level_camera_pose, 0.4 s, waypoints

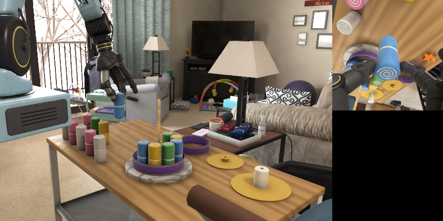R -192 235 1197, 26 96 -11, 37 0 93, 38, tips 0 -32 176, 30 95 176, 0 30 178, -30 95 176. Camera 473, 0 24 97, 100 -1 0
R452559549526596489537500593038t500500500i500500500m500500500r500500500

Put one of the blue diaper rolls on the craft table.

R445573554526596490536500593023t500509498i500501499m500485496
